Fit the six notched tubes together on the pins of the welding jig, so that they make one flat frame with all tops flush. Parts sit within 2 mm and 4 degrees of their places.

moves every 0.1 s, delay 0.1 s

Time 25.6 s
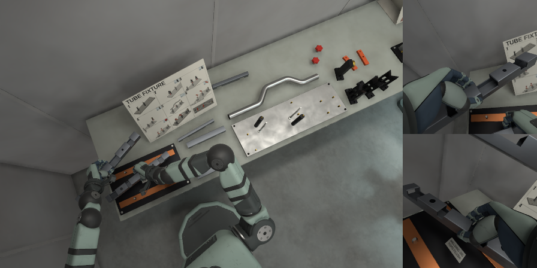C575 R425779273466589471433498574024t513520604i517557606m503557605r490556602e515697280 L405738279530588536577500436025t512480605i517443605m503443605r490444602e415682176

hold
R505500494500502500500
R508503487501504500500
R514508478501507500500
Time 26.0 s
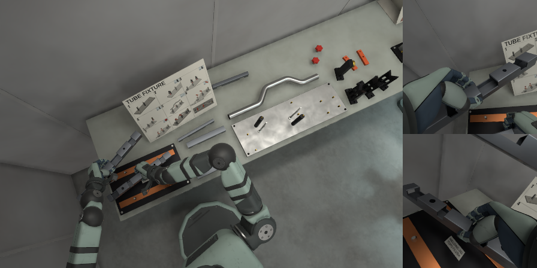C575 R426780272465589472435498576024t513520604i517557606m503557605r490556602e515696280 L406738279530588536577500436025t512480605i517443605m503443605r490444602e415682176

R519512473501509500500
R520516472501510500500
R517517476501509500500
R512518483501507500500
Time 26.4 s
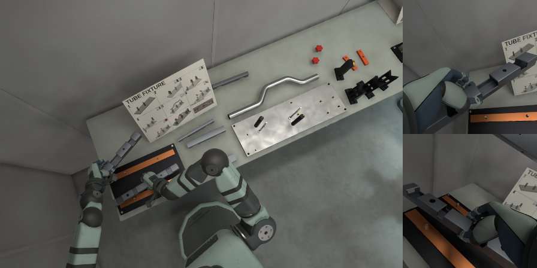C575 R433787261461590478446497584024t513520604i517557606m503557605r490556602e507697274 L406738279530588536577500436025t512480605i517443605m503443605r490444602e415682176

R507516490500506500500
R505512495500504500500
R503506498
R503502500
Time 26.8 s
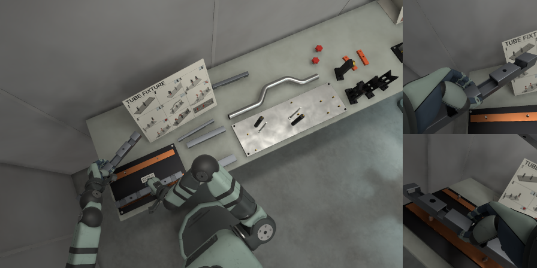C575 R435793258460590481451497587024t513520604i517557606m503557605r490556602e501700271 L406738279530588536577500436025t512480605i517443605m503443605r490444602e415683176

hold
Lm500506498r500504499
hold
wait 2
R501497499t500524492
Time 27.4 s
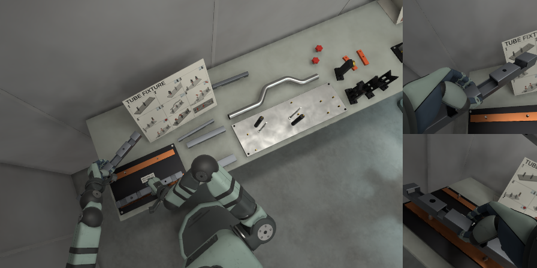C575 R435793259460590481451497587024t513520604i517557606m503557605r490556602e501700271 L406738279530588536577500436025t512480605i517443605m503443605r489444602e415682176

hold
hold
R502498499
hold
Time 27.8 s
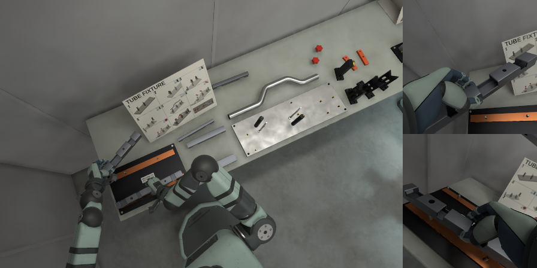C575 R435793258460590481451497587024t512520604i517557606m503557605r490557602e501700271 L406738279530588536577500436025t512480605i517443605m503443605r489444602e415682176

hold
R502502498500501500500
R503506496499503500500
R503509496499503500500
R503508497499503501500
R503506498t503524492
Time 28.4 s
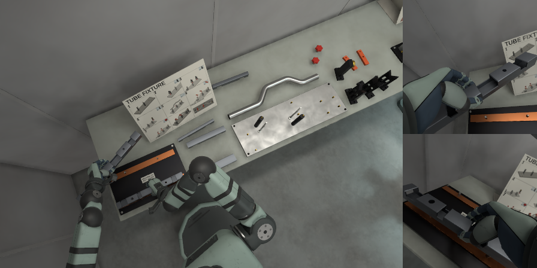C575 R435797257460589481454498589024t512520604i517557606m503557605r490557602e498703270 L406738279530588536577500436025t512480605i517443605m503443605r489444602e415682176

R503504499
R502504499
R502505499
R502503499
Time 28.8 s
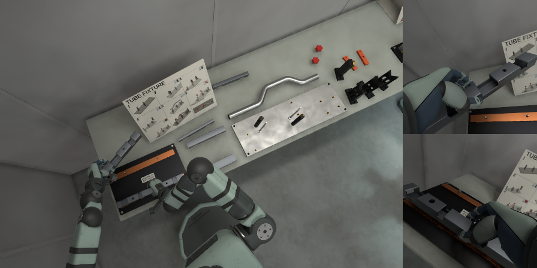C575 R435800257459589481455498589024t512520604i517557606m503557605r490557602e497706270 L406738279530588536577500436025t512480605i517443605m503443605r489444602e415682176

hold
hold
hold
R502500499
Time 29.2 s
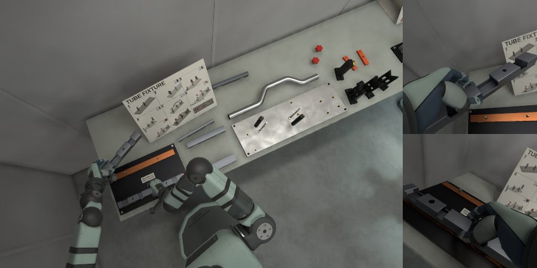C575 R435801257459589481455498589024t512520604i517557606m503557605r490557602e497706270 L406738279530588536577500436025t512480605i517443605m503443605r489444602e415682176

R502503499
R502505499
R502505499t502519495i500488497m500494498r500498500
Rt501506499i500496499m500498499r500499500
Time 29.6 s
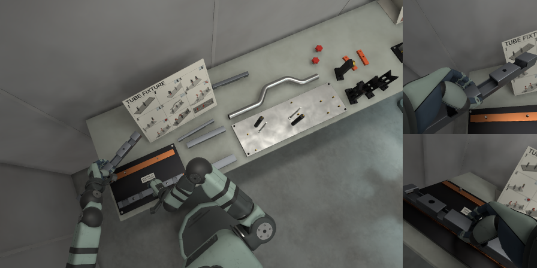C575 R435803257459589481455498589024t512520604i517557606m503557605r490557602e496708270 L406738279530588536577500436025t512480605i517443605m503443605r489444602e415682176

Rt500499500i500501500m500501500r500501500
hold
Ri500501500m500501500r500501500
R502499499t500499500m500501500r500501500
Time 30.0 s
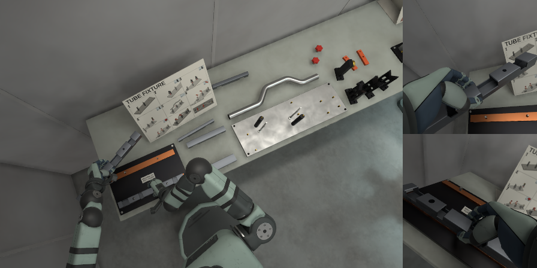C575 R435803257459589481455498589028t512518604i518559606m503559606r489558602e496708270 L406738279530588536577500436025t512480605i517443605m503443605r489444602e415683176

Rt500497500i500503500m500503500r500503500
Rt500494500i500507500m500506500r500506500
Rt500493500i500509499m500509500r500509500
Rt500494500r500508500
hold
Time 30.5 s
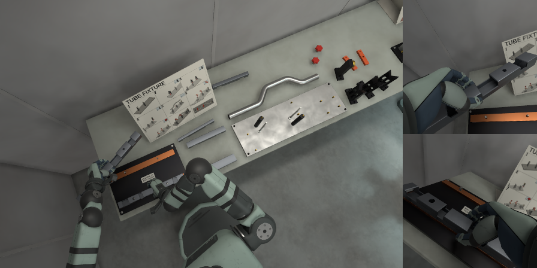C575 R435803257459589481455498589042t512512605i518567606m503566606r489566603e496708270 L406738279530588536577500436025t512480605i517443605m503443605r489444602e415683176

hold
hold
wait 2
R501490499 L505506501500502500500
R502479500 L508517503501505500500
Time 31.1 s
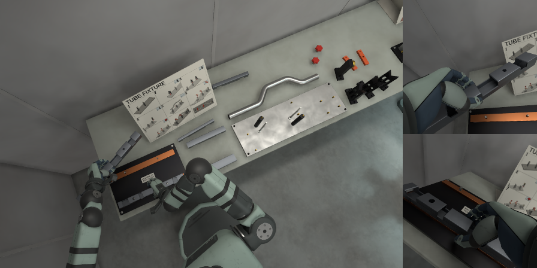C575 R435803257459589481455498589046t512510605i518569605m503569606r489569602e497707270 L406738279530588536577500436025t512480605i517443605m503443605r489444602e415683177

R507464504e518476505 L512532506501510500500
R512454509e529468508 L515543509501513500500
R518450513e538465510 L517550511501514499500
R524452517 L518551512502515499500
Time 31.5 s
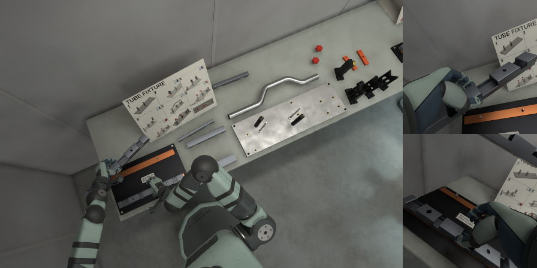C575 R438787260459589481455498589046t512510605i518569605m503569606r489569602e508694273 L411754282535588532566501425025t512480605i517443605m503443605r489444602e410692182

R527453519 L517550511502515499500
R528455520 L517550510502514500500
R528455520 L515547509502513500500
R528455520 L513543508501513499500
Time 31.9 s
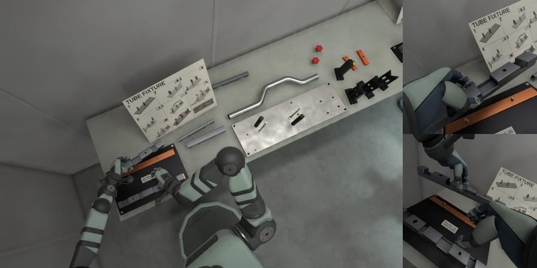C575 R449768268459589481455498589046t512510605i518569605m503569606r489569602e530682276 L418776287542587526549502413025t512480605i517443605m503443605r489444602e406705190

R528455520 L509536505501511499500
R528456520e556496502 L506527502501508500500
R526458518e550501501 L503517500501504500500
R523462516 L501510499
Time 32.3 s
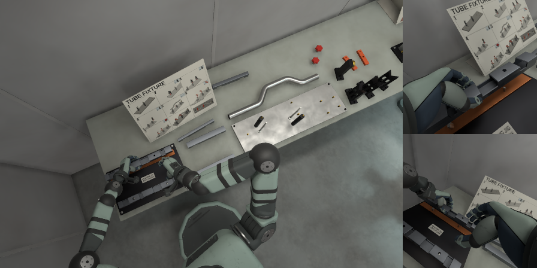C575 R460749277459589481455498589046t512510605i518569605m503569606r489569602e554679277 L421791290546587520536503407025t512480605i517443605m503443605r489444602e406714195

R517472512
R511483507
R505492503 L500498499
L500498499500501500500
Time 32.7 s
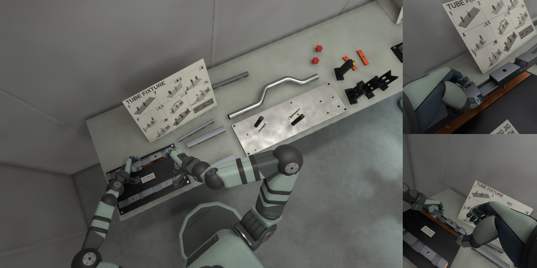C575 R467739282459589481455498589046t512510605i518569605m503569606r489569602e563680276 L421793290546587520536503407025t512480605i517443605m503443605r489444602e406715195

R500499498
hold
hold
hold
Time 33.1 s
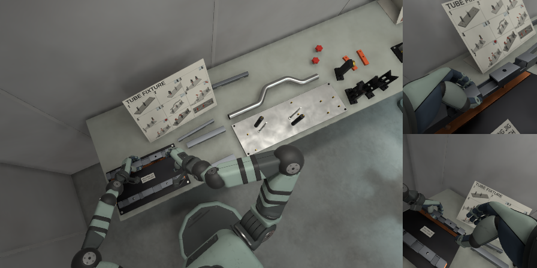C575 R467739282459589481455498589046t512510605i518569605m503569606r489569602e563680276 L421793290546587520535503406025t512480605i517443605m503443605r489444602e406715196

L500497498
R500500498 L499498498
L499498498
hold
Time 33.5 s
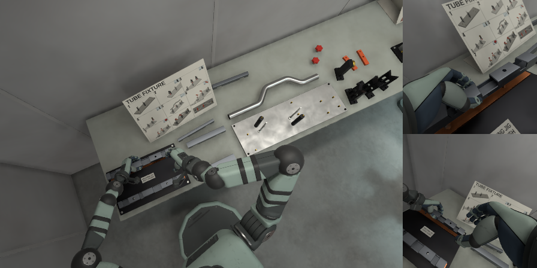C575 R466739282459589481455498589046t512510605i518569605m503569606r489569602e563680276 L420793290546587520535503406025t512480605i517443605m503443605r489444602e406715195

hold
hold
L500501498500499499500
L500505498499498499500
L500508498
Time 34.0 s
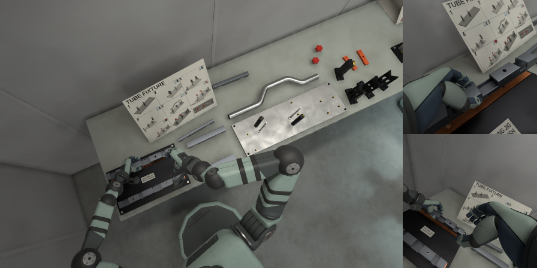C575 R466739282459589481455498589046t512510605i518569605m503569606r489569602e563680276 L420794289547586520536502407025t512480605i517443605m503443605r489444602e405716196

L501507499499499500500
L501506498
L501504499
L500504499
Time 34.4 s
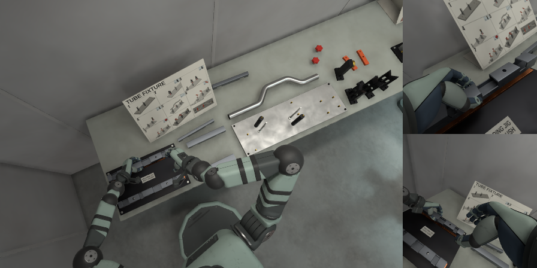C575 R466739282459589481455498589046t512510605i518569605m503569606r489569602e563680276 L420798289546586519537501407025t512480605i517443605m503443605r489444602e406718197

L501504499
L501503498
hold
hold
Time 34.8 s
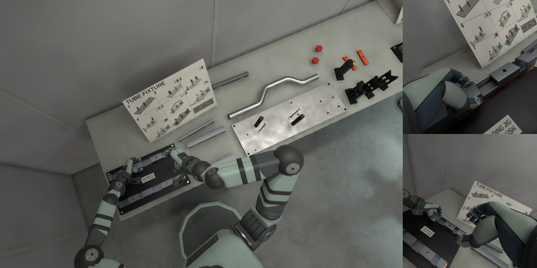C575 R466739282459589481455498589046t512510605i518569605m503569606r489569602e563680276 L420800289546586519537501407025t512480605i517443605m503443605r489444602e406719197

hold
L500500498
L500503498
L500505498
L501505499t501481494i500510497m501505498r500503500
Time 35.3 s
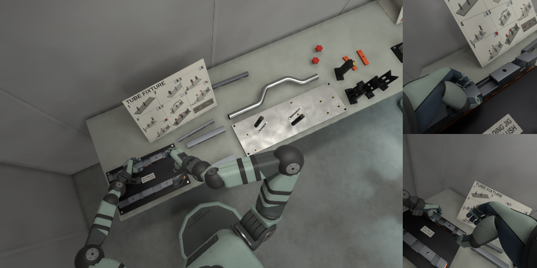C575 R466739282459589481455498589046t512510605i518569605m503569606r489569602e563680276 L420802289546586519537501407025t512480605i517443605m503443605r489444602e406721197

Lt500493498i500504499m500502499r500501500
Lt500501500i500499500m500499500r500499500
L501498498
Li500499500m500499500r500499500
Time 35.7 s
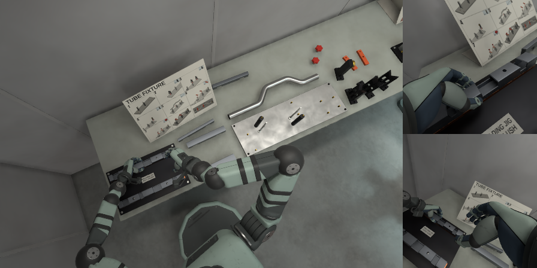C575 R467739282459589481455498589046t512510605i518569605m503569606r489569602e563680276 L420802289546586519537501407028t512482605i517441605m503442605r489442602e406721198

Lt500501500m500499500r500499500
Lt500503500i500497500m500497500r500497500
Lt500506500i500493500m500494500r500493500
Lt500508500i500490500m500491500r500490500
Li500493500
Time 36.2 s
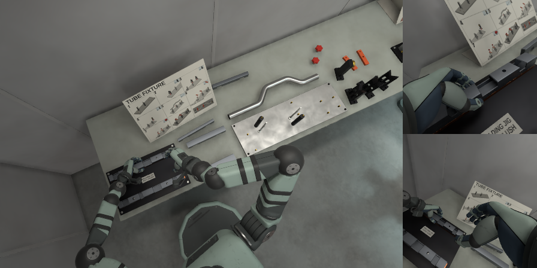C575 R467739282459589481455498589046t512510605i518569605m503569606r489569602e563680276 L421802289546586519537501407037t512486605i517436605m503437606r489437603e406721198

Lt500503500i500497500
L500500499
L499500499
L500500499
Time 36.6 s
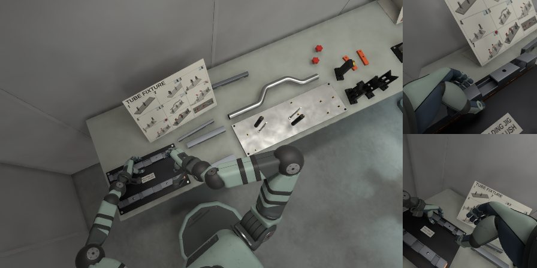C575 R466739282459589481455498589046t512510605i518569605m503569606r489569602e563680276 L420802289546586519537501407047t512490605i517431605m503431606r489431602e406721198

hold
hold
hold
L500493499
L500485499t500497500i500502500m500502500r501502500
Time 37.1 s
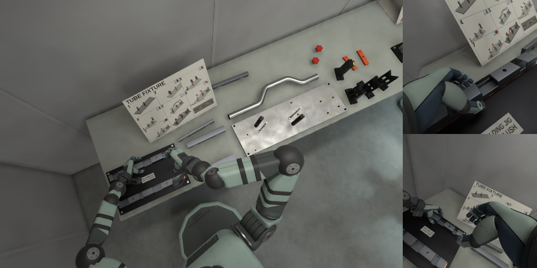C575 R466739282459589481455498589046t512510605i518569605m503569606r489569602e563680276 L420802289546586519537501407047t512490605i517431605m503431606r489431602e406721198

L500476499t500495500i500505500m500505500r501505500
L501471499t500498500i500501500m500501500e499486494
L501475499t501492499i500504499m500502499
L500484499t500499500i500502500m500502500
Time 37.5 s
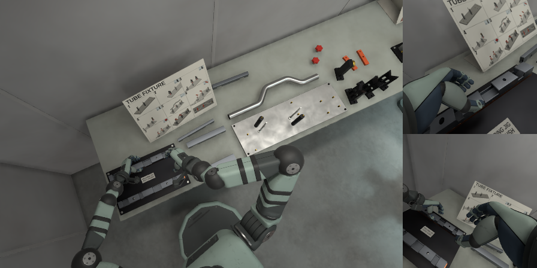C575 R467739282459589481455498589046t512510605i518569605m503569606r489569602e563680276 L420792289546586519537501407040t512486605i517434605m503434605r490436603e405715195

L500492500t500497500m500502500
R500499499 Lt501490498i500506499m500505499
L501499499t500501500i500501500m500501500
Lt500503500i500499500
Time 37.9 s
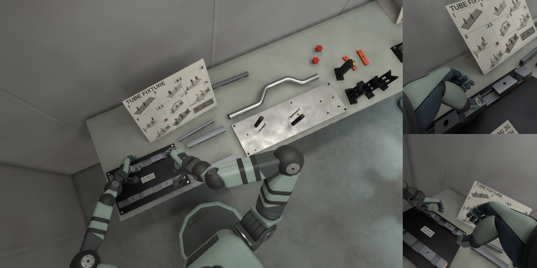C575 R466739282459589481455498589046t512510605i518569605m503569606r489569602e563680276 L420790289546586519537501407028t513479604i517439605m503438605r490436603e405713195

B500499499
B502494489
B505484472
B506475458
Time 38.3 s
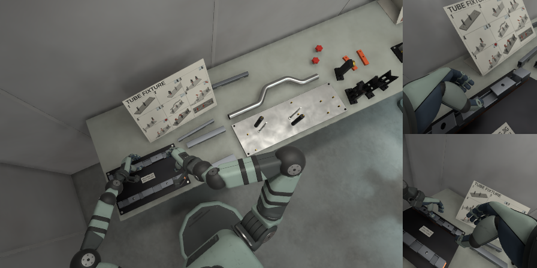C575 R471738285459590483458497591046t512510605i518569605m503569606r489569602e568679277 L425789294548586518534501406036t513485604i517437605m503437605r490436603e408713201

B507473456
B505480467
B503490482
B503492485
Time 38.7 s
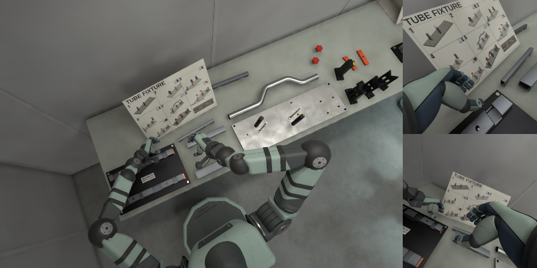C575 R490739300456589486467498594046t512510605i518569605m503569606r489569602e583680278 L445790312548587512524500403036t513485604i517437605m503437605r490436603e416713219

B506485473
B509478459
B510476456
B508481466
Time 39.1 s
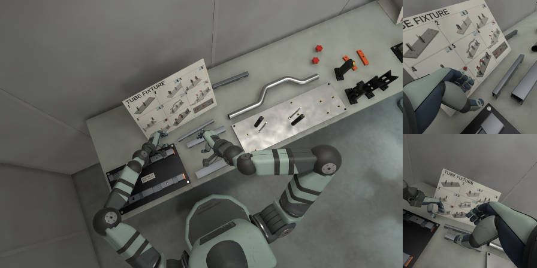C575 R504739307456589491477498597046t512510605i518569605m503569606r489569602e597680279 L461790325550586508515501401036t513485604i517437605m503437605r490436603e425714237

B505489482
B505492485
B508486473
B512478459
